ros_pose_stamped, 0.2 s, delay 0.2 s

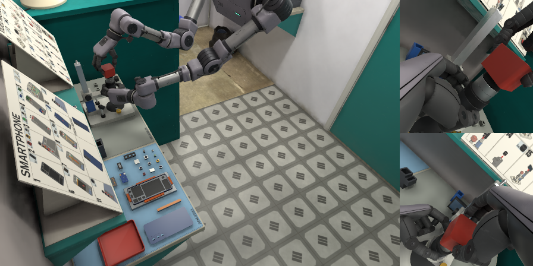R 645 -152 1100, 3 0 -100, 100 4 3, 42, tips 15 18 124, 23 76 125, 5 75 125, -12 42 57, -27 39 52. L 647 -146 1007, -13 -97 -23, -99 13 -3, 37, tips 15 -22 124, 23 -74 125, 5 -74 125, -12 -43 56, -28 -40 51. Base. Camera 977 945 1857, -43 -53 -73, -81 59 5
right_pose: {position: {x: 0.6446, y: -0.1525, z: 1.1002}, orientation: {x: 0.693, y: 0.721, z: 0.011, w: 0.012}}
right_gripper: {position: 0.0421}
right_thumb: {thumb_x: 0.0147, thumb_y: 0.0184, thumb_z: 0.1242}
right_index: {index_x: 0.0231, index_y: 0.0756, index_z: 0.1254}
right_middle: {middle_x: 0.0050, middle_y: 0.0755, middle_z: 0.1254}
right_ring: {ring_x: -0.0117, ring_y: 0.0417, ring_z: 0.0566}
right_little: {little_x: -0.0275, little_y: 0.0390, little_z: 0.0519}
left_pose: {position: {x: 0.6473, y: -0.1457, z: 1.0074}, orientation: {x: 0.509, y: -0.595, z: 0.416, w: 0.462}}
left_gripper: {position: 0.0373}
left_thumb: {thumb_x: 0.0149, thumb_y: -0.0216, thumb_z: 0.1243}
left_index: {index_x: 0.0229, index_y: -0.0740, index_z: 0.1251}
left_middle: {middle_x: 0.0050, middle_y: -0.0738, middle_z: 0.1251}
left_ring: {ring_x: -0.0118, ring_y: -0.0432, ring_z: 0.0559}
left_little: {little_x: -0.0277, little_y: -0.0399, little_z: 0.0512}
base: {forward: 0.0000, left: 0.0000, turn_left: 0.000}

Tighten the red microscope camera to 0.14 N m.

right_pose: {position: {x: 0.6445, y: -0.1522, z: 1.0995}, orientation: {x: 0.661, y: 0.751, z: 0.004, w: 0.016}}
right_gripper: {position: 0.0449}
right_thumb: {thumb_x: 0.0143, thumb_y: 0.0160, thumb_z: 0.1244}
right_index: {index_x: 0.0231, index_y: 0.0765, index_z: 0.1254}
right_middle: {middle_x: 0.0050, middle_y: 0.0765, middle_z: 0.1254}
right_ring: {ring_x: -0.0116, ring_y: 0.0412, ring_z: 0.0580}
right_little: {little_x: -0.0274, little_y: 0.0388, little_z: 0.0537}
left_pose: {position: {x: 0.6474, y: -0.1457, z: 1.0073}, orientation: {x: 0.510, y: -0.595, z: 0.416, w: 0.462}}
left_gripper: {position: 0.0227}
left_thumb: {thumb_x: 0.0187, thumb_y: -0.0507, thumb_z: 0.1151}
left_index: {index_x: 0.0239, index_y: -0.0607, index_z: 0.1223}
left_middle: {middle_x: 0.0040, middle_y: -0.0575, middle_z: 0.1201}
left_ring: {ring_x: -0.0117, ring_y: -0.0433, ring_z: 0.0560}
left_little: {little_x: -0.0275, little_y: -0.0401, little_z: 0.0512}
